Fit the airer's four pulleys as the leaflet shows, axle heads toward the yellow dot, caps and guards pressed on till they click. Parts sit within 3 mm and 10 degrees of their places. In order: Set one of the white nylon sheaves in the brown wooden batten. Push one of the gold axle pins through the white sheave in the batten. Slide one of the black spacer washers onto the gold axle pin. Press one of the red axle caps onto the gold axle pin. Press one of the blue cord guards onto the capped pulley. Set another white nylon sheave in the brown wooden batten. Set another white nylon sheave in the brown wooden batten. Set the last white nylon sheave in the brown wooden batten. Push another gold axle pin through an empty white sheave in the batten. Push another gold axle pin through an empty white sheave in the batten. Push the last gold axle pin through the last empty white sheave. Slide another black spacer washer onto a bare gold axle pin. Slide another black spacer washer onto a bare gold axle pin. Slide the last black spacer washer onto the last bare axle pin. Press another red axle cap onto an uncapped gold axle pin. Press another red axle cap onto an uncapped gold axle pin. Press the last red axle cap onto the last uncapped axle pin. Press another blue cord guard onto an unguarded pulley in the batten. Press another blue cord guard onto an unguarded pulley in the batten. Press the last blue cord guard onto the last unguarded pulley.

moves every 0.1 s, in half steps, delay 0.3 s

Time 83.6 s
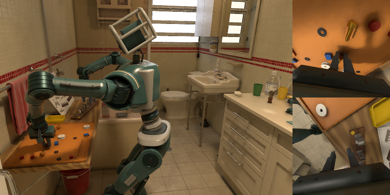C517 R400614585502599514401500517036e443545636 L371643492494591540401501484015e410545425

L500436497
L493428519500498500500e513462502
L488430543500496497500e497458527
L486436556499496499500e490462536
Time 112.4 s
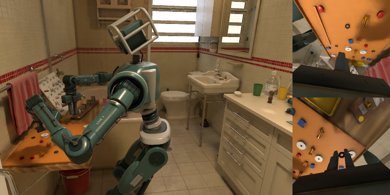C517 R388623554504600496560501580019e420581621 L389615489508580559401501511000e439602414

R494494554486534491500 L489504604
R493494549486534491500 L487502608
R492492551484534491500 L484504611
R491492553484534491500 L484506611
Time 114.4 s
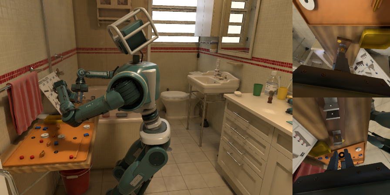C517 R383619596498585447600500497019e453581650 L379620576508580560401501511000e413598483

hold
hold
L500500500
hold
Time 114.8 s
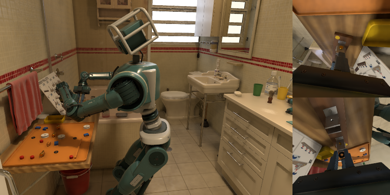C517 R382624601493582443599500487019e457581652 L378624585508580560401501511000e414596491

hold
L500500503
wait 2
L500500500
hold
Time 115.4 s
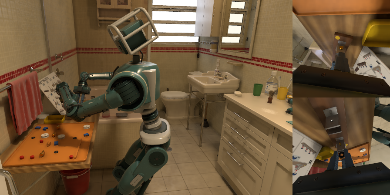C517 R382624601493582443599500487019e457581652 L378624585508580560401501511000e415596491

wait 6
R500510500 L500512500
R500520503 L500524503
R500534503503502500500 L500536506
R500542503506502500500 L500540506
R500542503 L501540504
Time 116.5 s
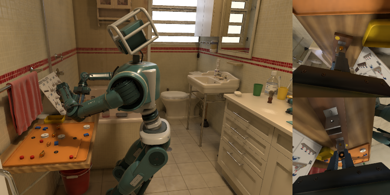C517 R382626601493582443599499487019e457582652 L378626585508580560401501511000e415596491

R499536501 L503532506
R499528499 L504520507
R499520496 L502508509
R499510499 L501504507
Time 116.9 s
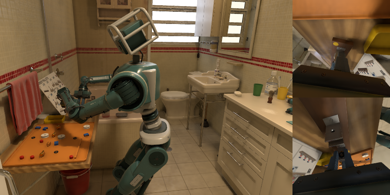C517 R382634601493584446599500486019e457584651 L378634586508580560401501511000e417599493

hold
hold
hold
hold
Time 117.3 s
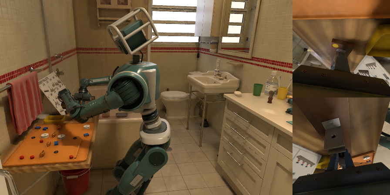C517 R381637601493584446599500486019e457585650 L378636588508580559401501511000e418600494

R500498492
R501496486501500499500
R499498484
R498500486
R499500490
hold
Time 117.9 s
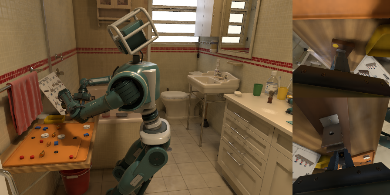C517 R381637599493584446599499486019e456585650 L378636588508580559401501511000e418600494

hold
R500500500500500500512 L499486496
R500498500 L499468490
R500486506 L501442483
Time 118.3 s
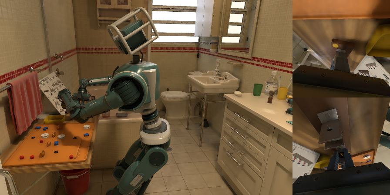C517 R381637598493584446599499486019e455586650 L378636588508580559401501511000e418600494

R501468510500500500503 L509426474
R501440507500498500500 L521438446
R500420497503494500500 L534464415
R493428474510482499500 L541480399e500534398
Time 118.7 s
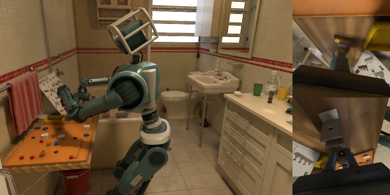C517 R381635598493584446599499486034e455585650 L379627585507580560401501511000e416598492

R488448451516472499500 L542484395
R488468441518468500500 L547490393
R490482441520468501500 L551496395
R489488440521468503500 L551498395
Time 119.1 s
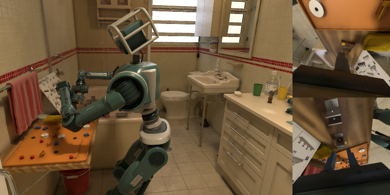C517 R381620595498586450600500495034e453581650 L386619567507580560401501510000e414603476

R488494438520468504500 L548498398
R488496438518468505500 L546496399
R490498441518468505500 L545494398
R490502444518468505500 L545494398
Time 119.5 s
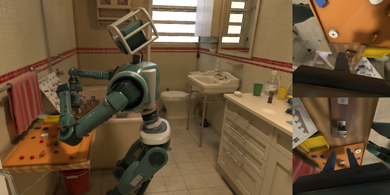C517 R378616583507593464598500519034e438581641 L396617545507580560401500510000e419609454

R492504446518468508500 L547494396
R490506444516466509500 L545494395
R490506444516466509500 L544494393
R489506443515468511500 L544494396
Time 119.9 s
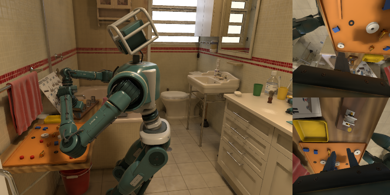C517 R376617570510597479591500542034e427580630 L406616523507580560401501510000e428610434

R489506443515468514500 L542494403
R487506444515468514500 L532496425
R487504444513468515500 L521498452
R490504444512468516500 L508500476
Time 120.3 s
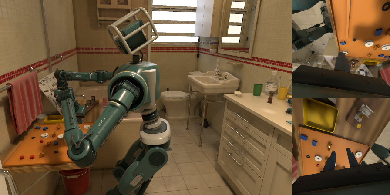C517 R374618559506600493578500563034e418578619 L415614501507580560401501511000e444605413

R492506443512468516500
R490506441511468515500
R490506441509468516500
R490506441508468517500 L500500500
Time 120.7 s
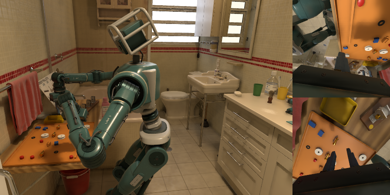C517 R372619547496600503560500580034e413576608 L419614492507580560401501511000e456597402

R490504444508468517500
R487502444506468519500
R487502444505468520500
R490506444503468519500
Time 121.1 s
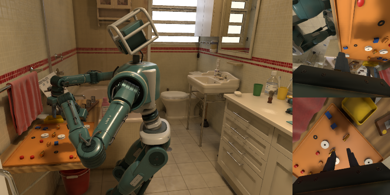C517 R369621534482598507540500592034e410575598 L419614492508580560401501511000e456597402

R490508444503468519500
R489506443502468520500
R492506443499468520500
R492504443499466520500
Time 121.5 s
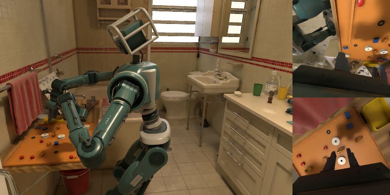C517 R367622523467594505516500599034e408574590 L419614492508580560401501511000e456597402

R493504444499466520500
R489502443498468518500
R488504441495468518500
R486506443493468519500
